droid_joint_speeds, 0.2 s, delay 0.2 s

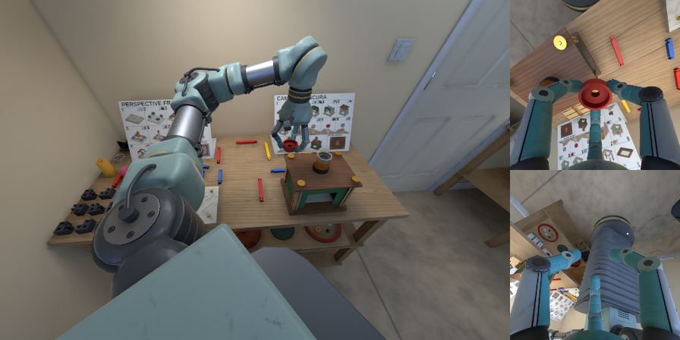R joints 4 124 -8 108 -68 89 -19, 336 -427 322, 0 29 -96, -100 0 0, 49, tips 0 -33 147, 28 16 147, -28 16 146. L joints 98 58 -80 103 -131 133 142, 462 339 267, -1 0 -100, -82 57 1, 43, tips 0 30 146, 25 -15 146, -26 -14 146. Torso joints 329. Base. Head 50 45. Camera 77 62 606, 45 54 -71, 77 -64 0

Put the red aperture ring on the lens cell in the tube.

[0.01, 0.00, 0.00, 0.00, 0.00, 0.00, 0.00, 0.65, 0.000, 0.000, 0.000, 0.000, 0.000, 0.000, 0.000, 0.000, 0.000, -0.01, -0.51, -0.04, -0.56, -0.05, -0.08, -0.01, 0.80, 0.000, 0.000, 0.000, 0.000, 0.000, 0.000, 0.000, 0.000, 0.000, 0.000, 0.000, 0.000, 0.00, 0.00, 0.00]
